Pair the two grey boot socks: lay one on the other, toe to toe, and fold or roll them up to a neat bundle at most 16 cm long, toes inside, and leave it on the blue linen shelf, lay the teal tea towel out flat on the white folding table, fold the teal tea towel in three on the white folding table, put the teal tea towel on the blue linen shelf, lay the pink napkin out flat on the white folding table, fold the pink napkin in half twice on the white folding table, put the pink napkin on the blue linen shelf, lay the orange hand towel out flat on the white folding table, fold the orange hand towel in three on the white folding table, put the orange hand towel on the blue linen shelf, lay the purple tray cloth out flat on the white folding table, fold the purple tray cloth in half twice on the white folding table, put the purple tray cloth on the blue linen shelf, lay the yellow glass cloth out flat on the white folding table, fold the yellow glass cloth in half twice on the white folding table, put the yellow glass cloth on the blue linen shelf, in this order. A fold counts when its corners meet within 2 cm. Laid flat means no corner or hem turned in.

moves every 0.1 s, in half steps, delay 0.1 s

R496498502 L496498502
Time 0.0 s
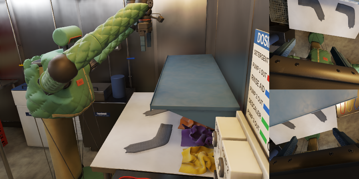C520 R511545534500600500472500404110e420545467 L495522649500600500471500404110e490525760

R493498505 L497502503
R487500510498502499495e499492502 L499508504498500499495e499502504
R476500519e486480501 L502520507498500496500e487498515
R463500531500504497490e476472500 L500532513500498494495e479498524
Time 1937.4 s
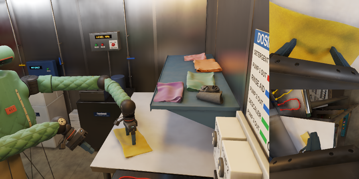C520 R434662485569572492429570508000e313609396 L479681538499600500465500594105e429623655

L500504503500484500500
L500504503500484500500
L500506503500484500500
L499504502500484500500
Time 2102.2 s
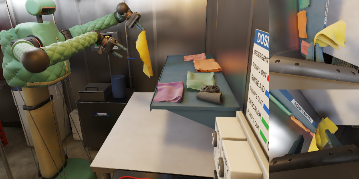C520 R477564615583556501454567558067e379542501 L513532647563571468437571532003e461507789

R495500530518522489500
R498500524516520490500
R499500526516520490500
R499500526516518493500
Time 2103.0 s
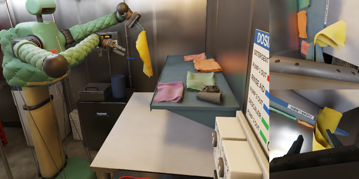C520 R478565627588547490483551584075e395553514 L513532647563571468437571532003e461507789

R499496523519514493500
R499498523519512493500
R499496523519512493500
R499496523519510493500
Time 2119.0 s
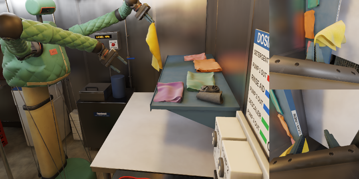C520 R475582590572570502430572498060e359502498 L530520643563571469436570532003e464503781

L497496503
R499498504 L498496506
hold
hold
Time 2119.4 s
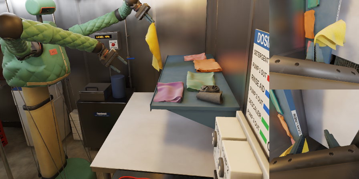C520 R475582590572570502430572499060e359502498 L530520643563571469436570532003e464503781

L497498503
hold
hold
B494500500
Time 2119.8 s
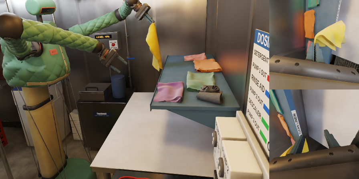C520 R475582591572570502430572499060e359502498 L530520643563571469436570532003e464503781

B480500500
R492494503498500499500 B465500500
B455500500
B452499500
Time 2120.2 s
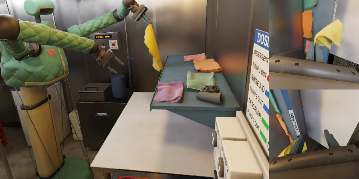C520 R467583593572570501430572499060e351502500 L522521645562572469436570532003e456503784

L489490507498500499500 B458498502
B471500500
R521512494 B488501499
hold
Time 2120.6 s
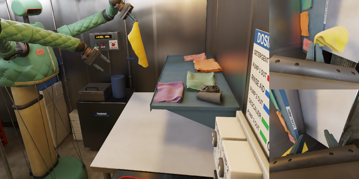C520 R447580599573568501432573498060e336502505 L501517652564570468437571531003e440503789

hold
hold
hold
hold
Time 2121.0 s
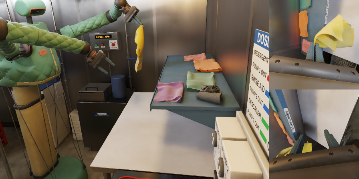C520 R454584597571570502430571498060e336502506 L510523649562572469436570532003e440504788

hold
hold
hold
hold
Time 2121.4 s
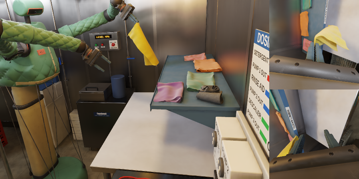C520 R449581599572569501431572498060e334502505 L503518651563571468437571531003e439503789

R506502500 L508504499
R496498502
R489498504e506510502 L486496507e504512493
R488506505e510520503 L485506505e506522490
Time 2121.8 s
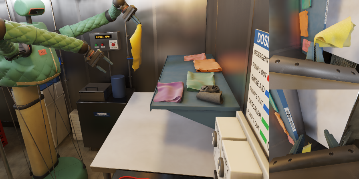C520 R452583598572570501430572498060e335502505 L507521650563571469436570532003e440504789

R490518505e515530505 L489518504e508534488
R499530502e516536506 L499528502e509542487
R503544500e516544506 L504542501e509550487
R504550501e515550505 L506550500e508552488
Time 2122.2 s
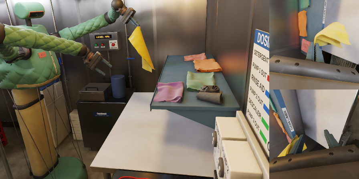C520 R450588598572569501431572498060e335507505 L505526651563571468437571532003e439509789

R502552501e513554503 L500552500e506554490
R497544503e510550503 L496546502e506552490
R495538503e510546503 L493538505e506550490
R493538502e510548503 L492538503e506552490
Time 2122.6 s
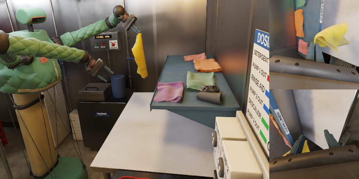C520 R451600598572569501431572498060e336517505 L506537650563571469436570532003e440519789

R496538502e510548503 L495538503e508552488
R499540502e512548505 L499540502e508552488
R500542503e513546503 L502540501e508552488
R499544502e513546503 L499542502e508550488
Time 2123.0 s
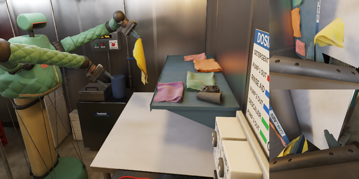C520 R450609598572569501431572498060e335527505 L505546651563571468436570532003e439528789

R499540502e510546503 L496540502e506548490
R496538502e510546503 L496538502e506548490
R496536502e510544503 L496536502e506548490
R497534503e512542505 L497534503e506548490
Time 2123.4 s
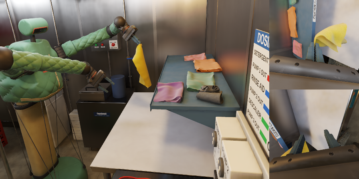C520 R450619598572569501431572498060e335537505 L505556651563571469436570532003e440538789

R499538502e512544505 L497538503e506550490
R499542502e512548505 L499542502e506552490
R499542502e510548503 L499542502e506552490
R499544502e510550503 L499544502e506552490
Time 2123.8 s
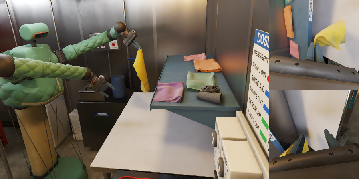C520 R451628598572569501431572498060e335546505 L505565651563571468436570532003e440547789

R497544503e512550502 L496542502e506552490
R496542502e510548503 L496540502e506552490
R496540502e510548503 L497542503e506552490
R499540502e510546503 L497540503e506550490
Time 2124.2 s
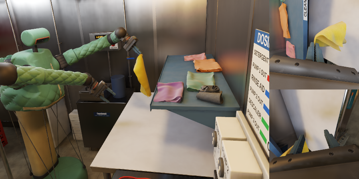C520 R450637598572569501431572498060e336555505 L505575651563571468436570532003e440557789

R499540502e512546505 L499540502e506550490
R499542502e510548503 L497540500e506552490
R499538502e510546503 L497538500e506550490
R499530502e507540504 L499530502e506544490
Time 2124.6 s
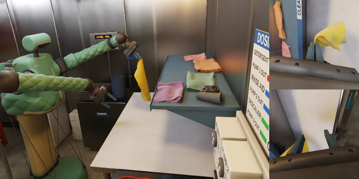C520 R451647598572569501431572498060e336565505 L505585651563571468436570532003e440566789

R496522502e507532504 L497522503e505538488
R496514502 L496514502
R499504502e510512503 Le506516490
hold
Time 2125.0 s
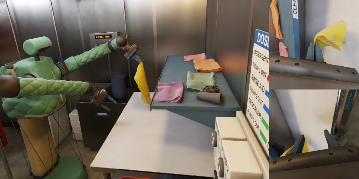C520 R450651598572569501431572498060e335571505 L505589651563571469436570532003e440573789

L497500503
hold
hold
hold
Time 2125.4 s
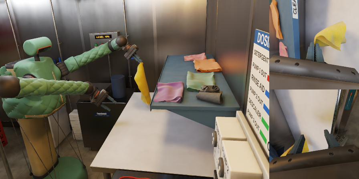C520 R451652598572569501431572498060e335572505 L505589651563571469436570532003e440573789

hold
hold
hold
L500498497500502500500
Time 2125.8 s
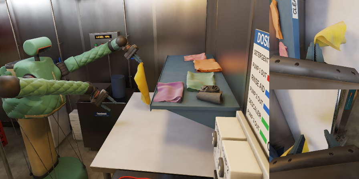C520 R451652598572569501431572498060e335572505 L505589651563571469436570532003e440573789

L503498490500504500500
L508498481498508499500
L513498472498510499500
L517496465500512500500
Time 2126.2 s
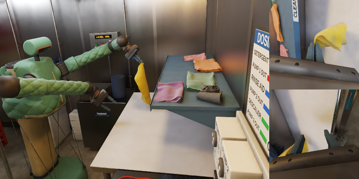C520 R451652598572569501431572498060e335572505 L507590647562571466438571534003e440574787

L517494459500514500500
L520494454498516499500
L523496451498516499500e517510452
L524496450498516499500
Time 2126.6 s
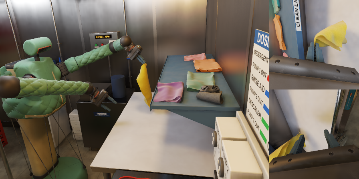C520 R451652598572569501431572498060e335572505 L512589638557571459442571541003e443575780

L523496451498516499500
L520502454500516500500
L522504456500514500500
L522506456498514499500
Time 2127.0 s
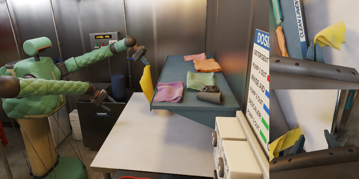C520 R451652598572569501431572498060e335572505 L517590627552571453447570547003e446577771

L522512456498514499500
L521522460498512499500
L519524466498510499500e513522454
L510522482498506499500
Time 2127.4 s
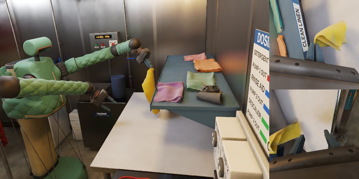C520 R451652598572569501431572498060e335572505 L522594617548571448452571552003e449580762

L498520499
L486522514
L476522525
L469522534498498499500
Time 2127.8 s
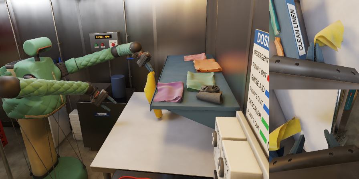C520 R450652598572569501431572498060e335572505 L522599617547570447453571552003e450583762

L462524536498496499500
L460526537498494499500
L460524537498496499500e496514533
L459524539498496499500
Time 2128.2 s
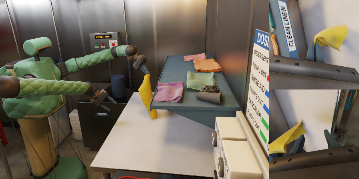C520 R450652598572569501431572498060e335572505 L514605624550569447452572550003e448586771

L460522537498496499500
L466524534498494499500
L470524535498494499500
L470524532498496499500
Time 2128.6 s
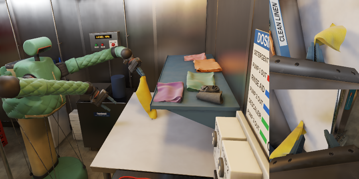C520 R450652598572569501431572498060e335572505 L506611631553568448452574547003e446588781

L470522532498494499500
L470522529498494499500e495512522
L471524531498494499500
L470526532498494499500
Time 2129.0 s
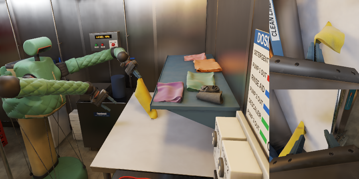C520 R451652598572569501431572498060e335572505 L500616638556566450451575544003e444590788

L470526532498494499500
L470528529498494499500
L468528528498492499500
L470528529500492497500
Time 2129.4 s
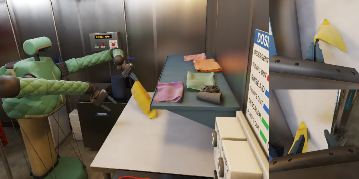C520 R451652598572569501431572498060e335572505 L494623644559565452449576541003e442594795

L470526529500494497500
L471526531498494499500e492516522
L470528532498494499500
L467530535498492499500
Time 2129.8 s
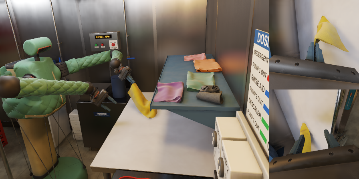C520 R451652598572569501431572498060e335572505 L488629651562564454449577537003e440597800

L466532537498492499500
L466532534498492499500
L466532534498492499500
L468532531500492497500
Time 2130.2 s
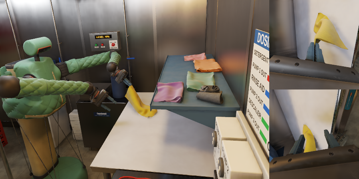C520 R451652598572569501431572498060e335572505 L481637658566562458447578533003e437601806

L471528528501494498500
L475526523500494500500
L479520519498494499500e498510506
L484512513
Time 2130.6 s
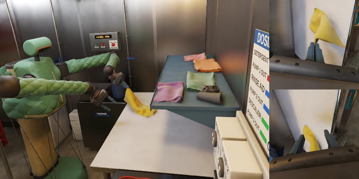C520 R451652598572569501431572498060e335572505 L475643664568562461446579530003e434605811

L489506509500498500500
hold
L497498503
hold
hold
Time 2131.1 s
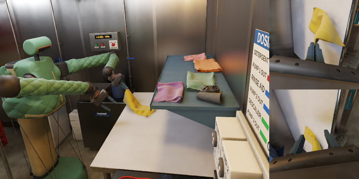C520 R451652598572569501431572498060e335572505 L474645665569561461446579530003e434606812

hold
hold
hold
hold
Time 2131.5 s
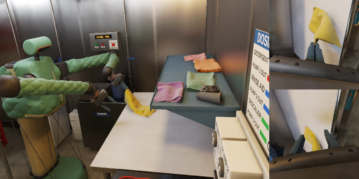C520 R451652598572569501431572498060e335572505 L474645665569562461446579530003e434606812

R496498505503502500500
R494500510505504497504
R491500516510506498500
R489502519514508496500
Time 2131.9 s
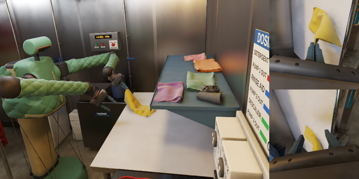C520 R450652600573569502431573502064e336573505 L474645665569562462446579530003e434606812

R488506526518512494500
R487508534521516494500
R486510538525518492500
R486508541526518491505e527544502
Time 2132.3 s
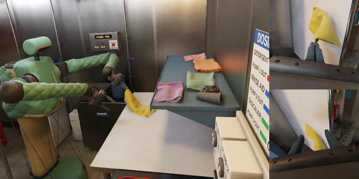C520 R448654606575566504435574519064e338579504 L474645665569562462446579530003e434606812

R485508542528520489500
R484506544527522486504
R484508544527524486500
R484508544527524486500e547552516
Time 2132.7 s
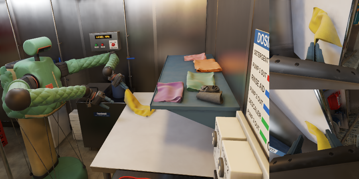C520 R445656615581558504446572544068e343589505 L474645665569562462446579530003e434606812

R486510541524524487500
R488510539523522488500
R489510538520522488504
R493508533519520487500
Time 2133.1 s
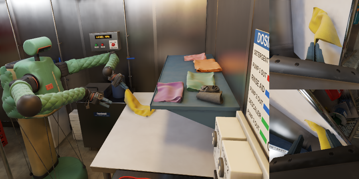C520 R442659623586551500462566565068e353600508 L474645665569562462446579530003e434606812

R495506530518520489500e548542530
R494504526516518493497e543522529
R495506525515516495500e547484535
R496506523516516493500e552456544
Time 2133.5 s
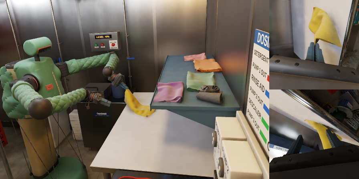C520 R441661630589545493476558578070e363608514 L474645665569562461446579530003e434606812

R498508524518516494500e547466540
R496504526520516496500e543480539
R496506526518514497500e540488537
R495506525520514496500e538490538
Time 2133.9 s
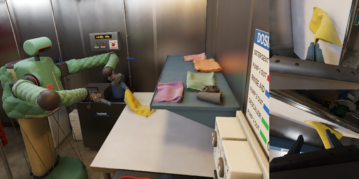C520 R441663635590543489488548587069e373600523 L474645666569562461446579530003e434606812

R496504526521512494500e537478540
R495506527521510494500e536470541
R496506526518510494500e538452548
R496506523518508494500e536438557
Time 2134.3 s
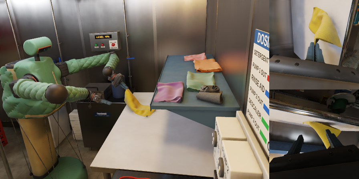C520 R441665641590541487498534594069e382595532 L474645666569562461446579530003e434606812

R498504524519506493500e536426565
R496504523518506491500e536420575
R495504525516506490500e538414591
R496506523513504490500e535412601
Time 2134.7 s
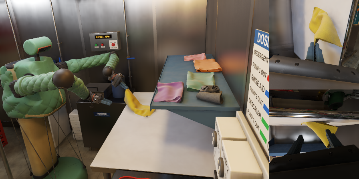C520 R440667647592537488504521598069e390579546 L474645666569562461446579530003e434606812

R497504521513504490500e531414608
R497504519513504490500e527422613
R497502516511502491500e523436609
R497502516509502489500e518448605
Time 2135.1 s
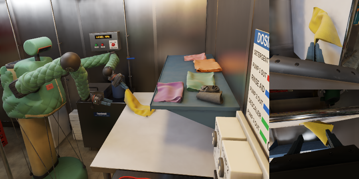C520 R441668652595531490507510599069e396560570 L474645666569562461446579530003e434606812

R497504516508502491500e516466595
R500504516506502490500e516474590
R500502513505500491500e515482578
R497502513505500491500e512490566
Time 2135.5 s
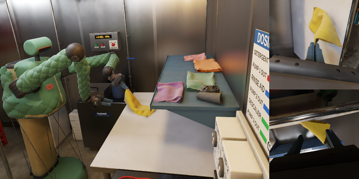C520 R441669655597524491509504600069e399551591 L474645666569561461446579530003e434606812

R497500510504500493500e510494556
R495502509502500494500e508498549
R498500506502500494500e507500538
R498500506501500496500e507504529
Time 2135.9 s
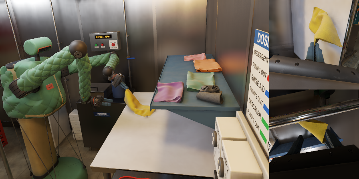C520 R441670658598519492508501600069e401548604 L474645666569562461446579530003e434606812

R499498504500500497500
R499498502501500498500e505506510
R497498500501500498500
hold
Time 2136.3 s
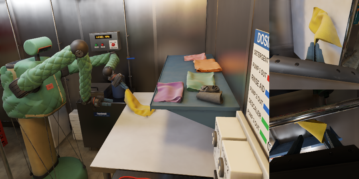C520 R441670658598517492508500600069e402548609 L474645666569562461446579530003e434606812

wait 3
R497496497
R497496495
hold
R497498497
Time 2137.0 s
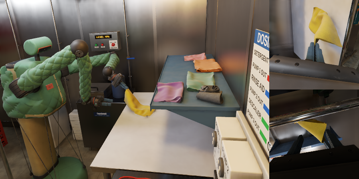C520 R441670658598517492508500600069e402548609 L474645666569562461446579530003e434606812

hold
hold
R499498502500502500500
R499498504500504500503e507518482 L497496497502500501500
R502496507500506500500e509526471 L497496497503498505500
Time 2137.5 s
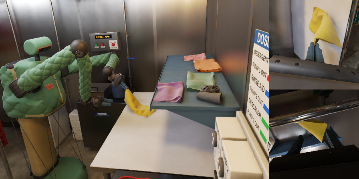C520 R441670658598517491509500600069e402548609 L474645666569562461446579530003e434606812

R506494508500508500500e509528474 L497496497505498510500
R509494511502512501494 L497496497507500511500
R510494516502516501492 L497496497507500511500
R512492520500516500500 L497496497507498514500
